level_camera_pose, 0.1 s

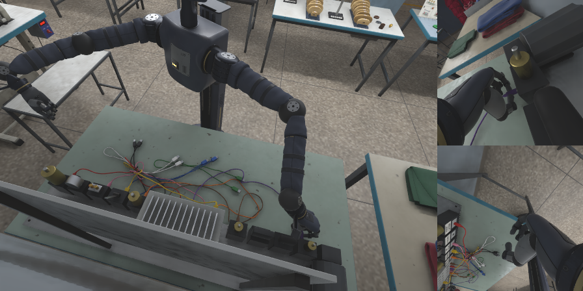R -680 709 620, 84 34 -41, -31 94 15, 10, tips 18 29 107, 18 65 108, 6 43 74, -10 41 66, -22 40 59. L 363 834 171, -3 98 -20, -98 0 18, 1, tips 18 -35 106, 20 -56 108, 7 -46 62, -10 -43 55, -22 -42 51. Base. Camera 862, 4 82 57, 100 -5 0
R330677405584534459469594515010t500500500i500500500m500500500r500500500l500500500 L591709293497598480402500518001t500500500i500500500m500500500r500500500l500500500 B500500500

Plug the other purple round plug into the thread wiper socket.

Rt500500499i500501500 Lt501492496i501508495r500501500l500500501
